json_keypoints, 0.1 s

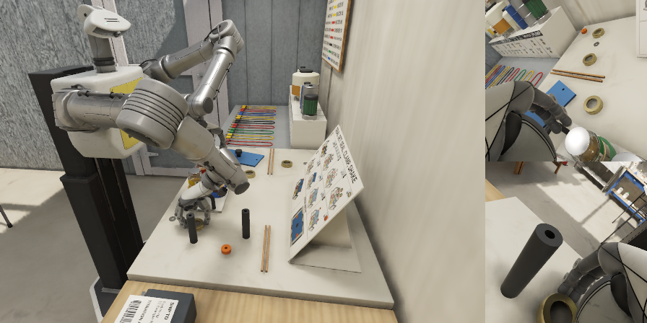R 390 -228 17, 0 0 -100, -99 -17 0, 49, tips 13 15 134, 25 81 135, 7 79 136, -11 44 71. L 410 6 158, -1 0 -100, -52 -86 1, 69, tips 12 -8 134, 26 -93 135, 7 -94 135, -11 -43 71. Base. Camera 650 -870 583, -13 88 -46, 99 13 -2
{"right": {"points": [389.7, -228.3, 137.1, 423.9, -222.2, 17.2, 356.5, -234.0, 17.0], "thumb": [12.8, 15.3, 134.2], "index": [25.5, 80.7, 135.4], "middle": [6.5, 79.3, 135.6], "ring": [-10.8, 43.7, 71.1]}, "left": {"points": [411.2, 6.4, 277.8, 387.1, -31.9, 158.0, 433.2, 44.4, 157.5], "thumb": [11.7, -8.3, 133.7], "index": [25.7, -93.4, 135.2], "middle": [6.8, -93.9, 135.3], "ring": [-10.7, -43.1, 71.3]}, "base": [0.0, 0.0, 0.000]}

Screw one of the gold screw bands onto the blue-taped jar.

{"right": {"points": [389.0, -229.1, 136.4, 414.2, -224.7, 16.5, 364.7, -233.3, 16.3], "thumb": [15.8, 47.1, 126.7], "index": [24.0, 65.5, 132.4], "middle": [6.5, 66.9, 131.1], "ring": [-10.8, 43.7, 68.6]}, "left": {"points": [452.2, 38.6, 270.4, 435.4, -2.9, 150.4, 469.1, 79.8, 150.3], "thumb": [11.9, -7.4, 134.4], "index": [25.3, -93.8, 135.8], "middle": [6.8, -93.8, 135.4], "ring": [-10.8, -43.5, 70.7]}}
